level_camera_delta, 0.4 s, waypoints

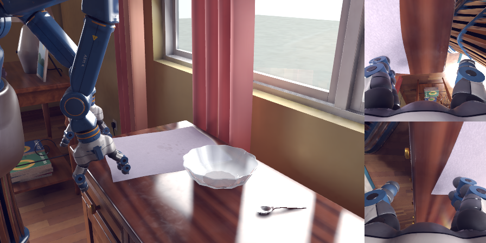R -215 465 827, 20 98 8, 83 -21 52, 92, tips 0 -58 116, 15 57 117, -15 57 117. L -314 450 1046, -6 100 0, -85 -5 -52, 115, tips 0 72 116, 15 -71 117, -15 -71 117. Camera 483, 0 35 94, 100 0 0

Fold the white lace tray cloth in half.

R500501500500500500499t500500500i500500500m500500500 L499503500
